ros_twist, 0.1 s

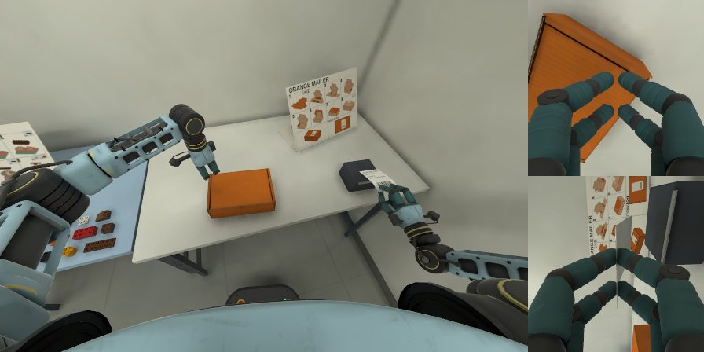R 411 -441 152, 100 8 -5, -5 0 -100, 0, tips 19 -4 130, 19 6 131, -19 6 130, -19 -4 130. L 522 164 151, 0 0 -100, 83 55 0, 3, tips 19 10 131, 19 -10 131, -19 -10 131, -19 10 131. Base. Head -4 54. Camera 126 -7 654, 59 -4 -81, -7 -100 0

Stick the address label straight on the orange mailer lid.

right_twist: {linear: {x: 0.031, y: 0.231, z: 0.031}, angular: {x: 0.01, y: 0.22, z: -0.03}}
right_gripper: {position: 0.000}
right_thumb: {thumb_x: 0.000, thumb_y: 0.000, thumb_z: 0.000}
right_index: {index_x: 0.000, index_y: 0.000, index_z: 0.000}
right_middle: {middle_x: 0.000, middle_y: 0.000, middle_z: 0.000}
right_ring: {ring_x: 0.000, ring_y: 0.000, ring_z: 0.000}
left_twist: {linear: {x: 0.000, y: 0.000, z: 0.000}, angular: {x: 0.00, y: 0.00, z: 0.00}}
left_gripper: {position: 0.003}
left_thumb: {thumb_x: 0.000, thumb_y: 0.000, thumb_z: 0.000}
left_index: {index_x: 0.000, index_y: 0.000, index_z: 0.000}
left_middle: {middle_x: 0.000, middle_y: 0.000, middle_z: 0.000}
left_ring: {ring_x: 0.000, ring_y: 0.000, ring_z: 0.000}
cmd_vel: {linear: {x: 0.000, y: 0.000}, angular: {z: 0.00}}
head: {pan: 0.00, tilt: 0.00}
